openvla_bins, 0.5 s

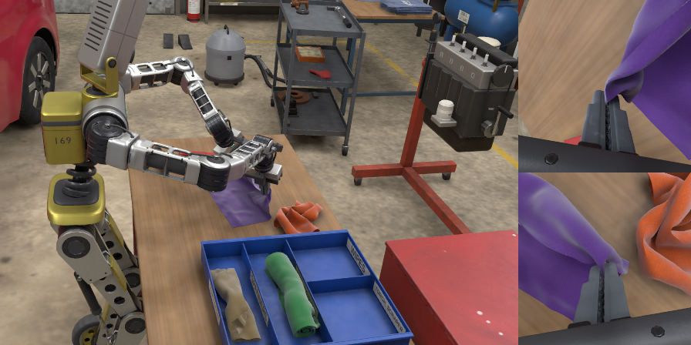R 20 61 1989, 5 68 73, 93 24 -29, 3. L -73 -46 2175, 33 54 77, -61 75 -26, 2. Base. Camera 1130, 7 -87 -49

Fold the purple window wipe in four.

139 129 133 126 127 129 9 133 130 131 148 148 117 3 128 128 128
